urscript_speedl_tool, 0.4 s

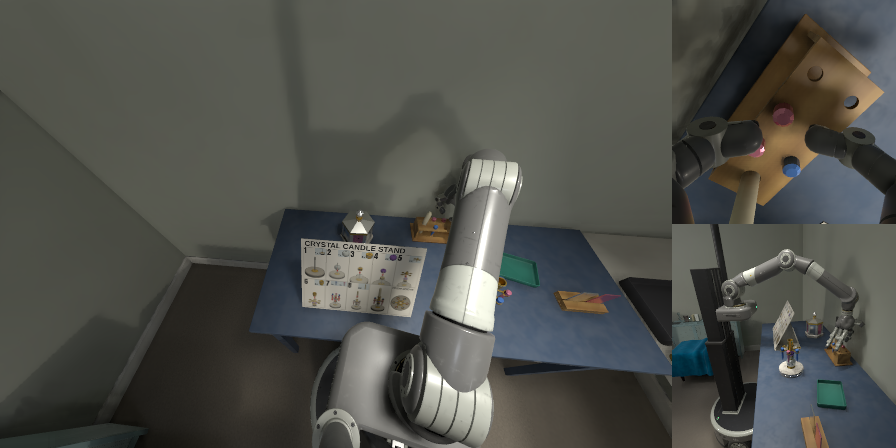R 498 791 629, 0 100 0, 49 0 -87, 31, tips 0 -28 158, 30 125 157, 0 26 160, -30 124 157. Base. Camera 905, 0 80 60, 100 0 0

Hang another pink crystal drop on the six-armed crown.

speedl(in_tool([-0.003, 0.004, 0.062, 0.00, 0.00, 0.00]), a=5)
rq_move(204)
set_thumb([0.000, 0.000, 0.000])
set_index([0.000, 0.000, 0.000])
set_middle([0.000, 0.000, 0.000])
set_ring([0.000, 0.000, 0.000])
set_base([0.000, 0.000, 0.000])
